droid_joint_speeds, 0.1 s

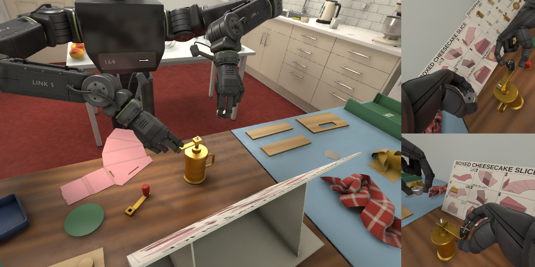R joints 87 31 -95 102 67 -36 75, 525 66 958, -19 57 -80, 94 33 1, 32, tips 12 17 105, 20 62 105, 6 61 105, -8 34 56, -18 33 51. L joints 127 57 -124 122 74 -57 60, 504 200 1018, 0 0 -100, -99 17 0, 18, tips 13 -24 104, 20 -54 106, 5 -56 105, -9 -34 48, -18 -34 43. Torso joints 681. Base. Camera 957 -39 1316, -74 30 -59, 33 94 7

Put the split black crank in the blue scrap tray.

[0.00, -0.01, 0.00, 0.00, -0.01, -0.01, 0.01, 0.60, 0.000, 0.000, 0.000, 0.000, 0.000, 0.000, 0.000, 0.000, 0.000, 0.000, 0.000, 0.000, 0.000, 0.000, 0.000, 0.00, 0.01, 0.00, 0.00, 0.00, 0.00, -0.01, 0.96, 0.000, 0.000, 0.000, 0.000, 0.000, 0.000, 0.000, 0.000, 0.000, 0.000, 0.000, 0.000, 0.000, 0.000, 0.000, 0.000, 0.000, 0.000, 0.00]
